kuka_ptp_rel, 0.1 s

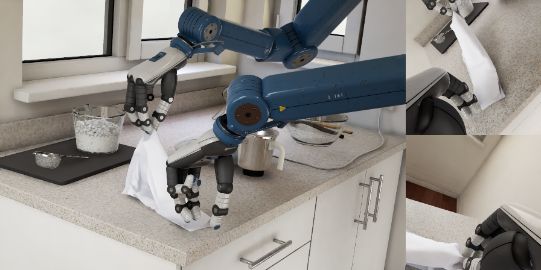R joints -31 38 32 119 33 -66 23, 469 -656 162, 2 -1 -100, 90 -43 2, 0, tips 21 59 176, 33 75 178, 8 76 177, -15 60 82, -31 58 74. L joints 58 -17 -88 43 83 -51 -49, 635 -369 53, 6 9 -99, 18 98 10, 45, tips 22 -33 177, 34 -99 178, 9 -100 178, -14 -58 94, -30 -56 84. Torso joints 670. Camera 1674 309 532, -81 -54 -24, -57 82 8

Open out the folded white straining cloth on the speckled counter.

R: GRIP(0.3)
L: PTP_REL {A1 -0.09, A2 -0.06, A3 -0.02, A4 -0.03, A5 -0.10, A6 0.06, A7 0.04}
L: GRIP(45.0)
